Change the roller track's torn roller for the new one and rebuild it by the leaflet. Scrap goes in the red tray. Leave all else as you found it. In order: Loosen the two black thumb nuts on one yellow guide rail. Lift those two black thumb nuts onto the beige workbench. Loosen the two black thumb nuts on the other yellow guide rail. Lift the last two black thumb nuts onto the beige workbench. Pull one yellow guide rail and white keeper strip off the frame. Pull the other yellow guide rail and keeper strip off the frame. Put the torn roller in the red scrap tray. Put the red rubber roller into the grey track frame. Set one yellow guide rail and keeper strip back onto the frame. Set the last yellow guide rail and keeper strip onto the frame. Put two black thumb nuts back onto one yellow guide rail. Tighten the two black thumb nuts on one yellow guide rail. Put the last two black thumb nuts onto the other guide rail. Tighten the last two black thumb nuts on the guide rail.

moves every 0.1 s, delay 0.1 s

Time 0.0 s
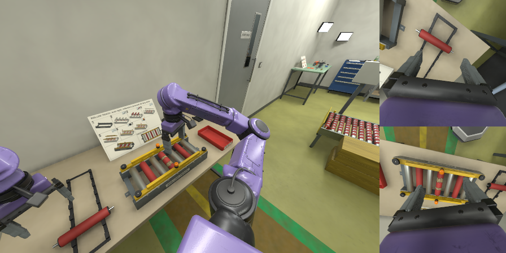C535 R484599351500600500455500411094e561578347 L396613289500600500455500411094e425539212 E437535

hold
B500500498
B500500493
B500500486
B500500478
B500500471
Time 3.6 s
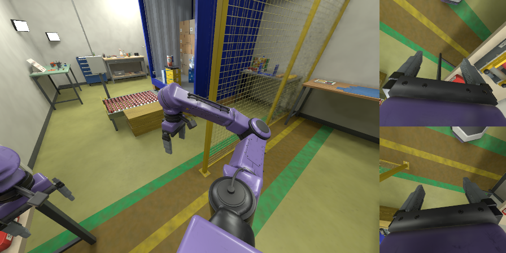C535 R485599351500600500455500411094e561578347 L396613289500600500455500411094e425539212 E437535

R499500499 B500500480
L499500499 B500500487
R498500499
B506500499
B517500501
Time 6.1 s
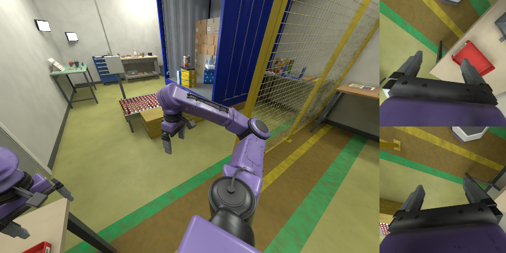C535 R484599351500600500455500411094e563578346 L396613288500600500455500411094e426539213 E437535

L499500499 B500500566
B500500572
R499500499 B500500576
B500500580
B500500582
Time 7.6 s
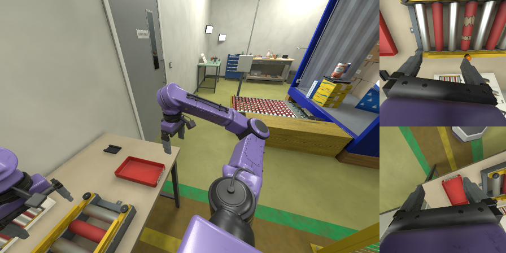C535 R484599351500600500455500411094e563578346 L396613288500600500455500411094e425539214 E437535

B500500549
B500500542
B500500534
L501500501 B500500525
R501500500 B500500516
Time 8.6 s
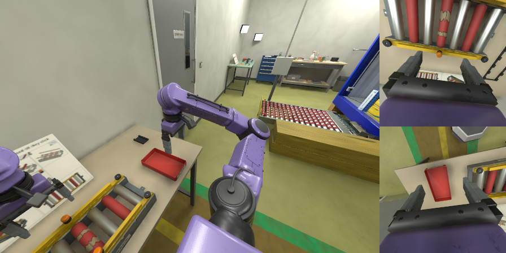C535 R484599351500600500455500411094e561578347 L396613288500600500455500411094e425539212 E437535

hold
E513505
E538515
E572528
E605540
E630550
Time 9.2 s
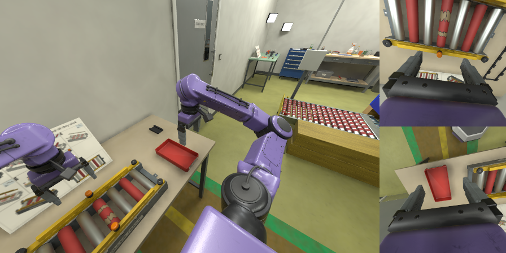C539 R507598353500600500440500420094e581577335 L409611306500600500440500420094e424538226 E448539

E642554
E639554
E622547
E593536
E557522
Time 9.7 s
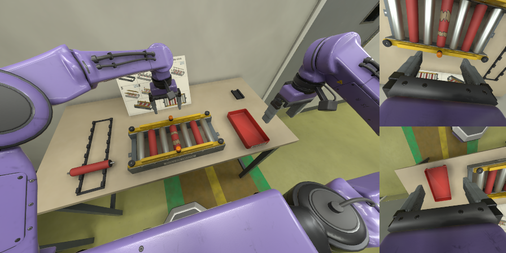C556 R590591318500600500402500482094e633571254 L487605351500600500402500482094e444531281 E491555

hold
hold
hold
hold
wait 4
Re499494497
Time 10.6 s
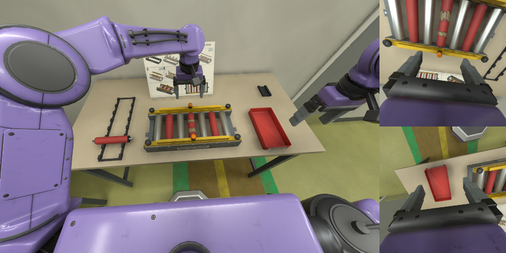C558 R598591310500600500400500492094e635570242 L499604352500600500400500492094e449531287 E496557

hold
Re499489493
Re499489493
hold
hold
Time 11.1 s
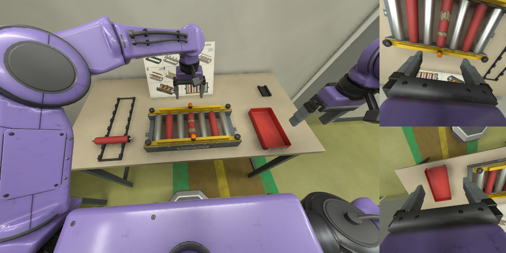C558 R598591310500600500400500492094e634566240 L499604352500600500400500492094e449531287 E496557

hold
hold
R497501500500502500500 L497501497500507500500
R494503501500505500495 L494502494500516500495
R489507502500510500500 L488503489500531500500
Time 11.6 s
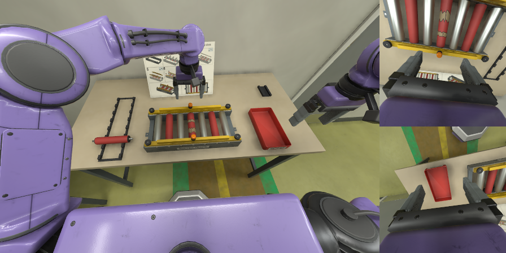C558 R598591310500600500400500493092e634566240 L498604351500600500400500496094e448530287 E496557

R484510503500514500495e501508511 L482505485500543500495
R480512504500517500500e501510514 L479506481500553500500
R478513504500519500496e501511516 L477507480500559500496
R478514504500520500500e500509516 L476507479500561500500
R478514504500520500495e500509516 L476508479499562500495e455511502
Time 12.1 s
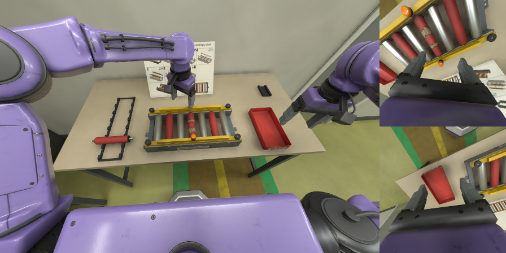C558 R591596311500600500401500517080e635568245 L491607344500600501422500563080e436529286 E496557

R478514504500520500500 L476507478499562500500e456514502
R478514505500520500496 L476508478500562501496e457517501
R477514504500520500500 L477507479500562500500e459518499
R478513504500520500495 L476508479500562500496e461521498
R478513504501520500500 L476507479500562500500e462522496
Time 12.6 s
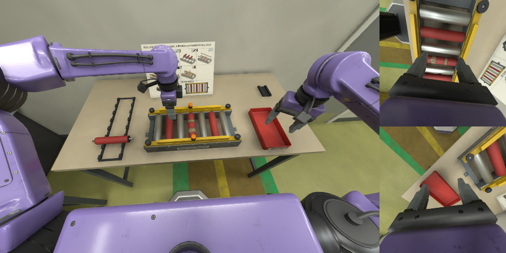C558 R581602313500600500411500546066e634572252 L481610335500600500506500600067e416535286 E496557

R478514504501520501496 L476508478500562501495e463524495
R478514504500520501500e496504517 L476507478500562501500e465525493
R478514504500520500495 L476508478500562501496e467526492
R478513505500520500500 L477508479500562500500e468526490
R477514504500519500496 L477508479499562500495e470526489
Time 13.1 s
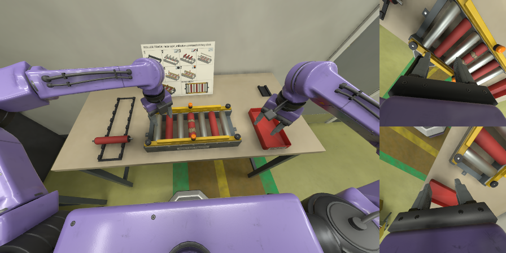C558 R571608315500600500429500571057e632575260 L470613325500600501585500553058e400545283 E496557

R478514504500519500500 L476507479499562500500e471525486
R478514504501520500495 L476507478500562501496e472525484
R478514504501520500500 L476507478500562500500e475525483
R478513504500519500497e493497517 L477508479500560500496e477523482
R481513503500517501500e495483513 L480508482500554500500e480522483
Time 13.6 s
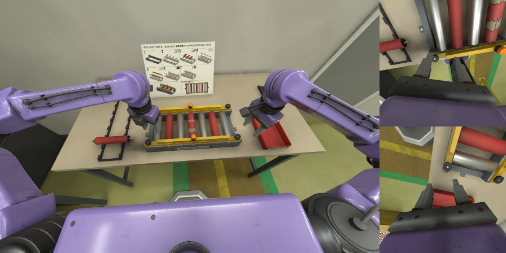C558 R562615316500600500454500589045e629577269 L460616315500600500593500462045e387557277 E496557

R484511503500515500500e496470507 L484509486500547501500
R488512502501515500500e496461503 L487509488500543501500
R492514502501515500500e494455501 L491512491500543501500
R495518501500516501500e491450498 L493516494499545500500
R498518501500515501500e490453497 L496517496499541500500
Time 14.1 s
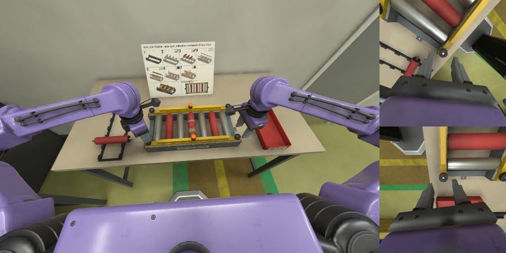C558 R555621317500600500476500597045e626565273 L454621310500600501544501410045e380565271 E496557

R501515501500513500500e490462497 L498515498500532500500
R502509501500509500500e493476498 L500510499500520500500
R502505500e496488499 L500505499500510500500
hold
L500500500
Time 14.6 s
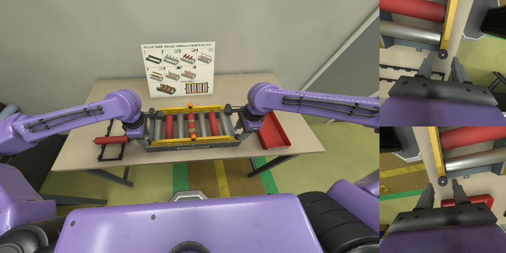C558 R555626318500600500491500600045e623550272 L453626309500600500508500400045e379571270 E496557

hold
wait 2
R499501500500506500497e491479499 L500501500500500500497
R499504499500514500494e477456498 L500504500500499500494
R499508499500525499500e454428498 L500508500
R500512500500532499500e435420498 L499513499500498500500
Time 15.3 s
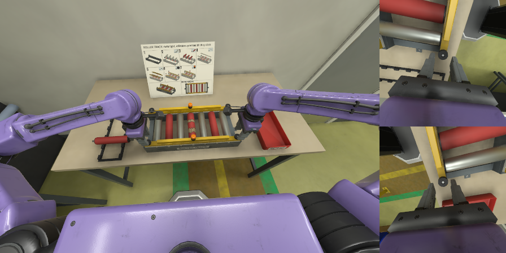C558 R554626317500600499497501600039e619544272 L453626309500600500508500400039e378571270 E496557

R502515502501531499500e434435502 L500517499
R503517503501524500500e447460505 L500519500
R502515501501513501500e466480507 L501516500
R502512500e480491507 L502512500
R500507500e490497504 L501506500
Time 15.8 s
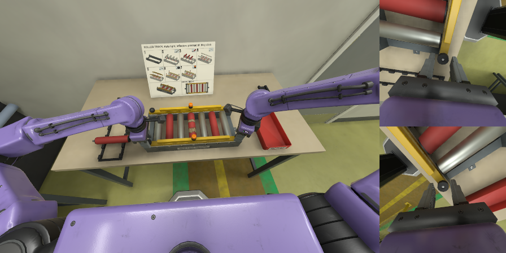C558 R555633318500600500536500593039e596520273 L453633309500600500510500400039e379574270 E496557

R500503499500500500500e496500502 L500503500
Re499500500
hold
R500500500 L500500500
R500500500500500500461 L500500499500500500461
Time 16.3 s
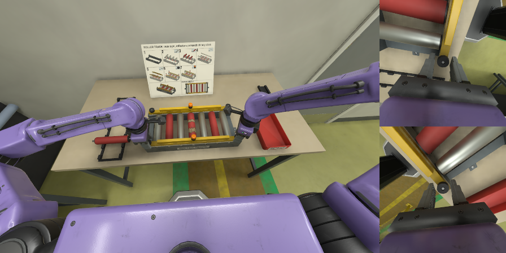C558 R555635318500600500537500593039e593519274 L453635309500600500510500400039e379575270 E496557

hold
R499500500
hold
R500500500500497500500 L500500500500496500500
R499500500500478500500e496498500 L500500500500477500500
